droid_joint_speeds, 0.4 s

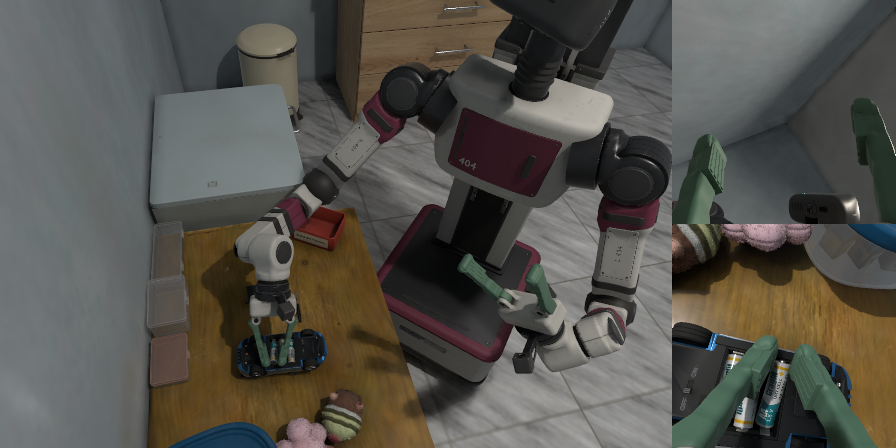R joints 22 27 77 -128 62 -45, 566 -208 62, 59 39 -70, 63 -78 9, 13. L joints 8 20 126 145 -40 38, 389 87 383, 18 -66 73, 22 75 62, 100. Torso joints 357. Camera 827 75 909, -56 -33 -76, -53 84 3

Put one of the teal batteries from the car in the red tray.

[0.01, 0.03, 0.06, 0.00, 0.05, 0.06, 0.89, 0.00, 0.00, 0.00, 0.00, 0.00, 0.00, 0.00, 0.000]
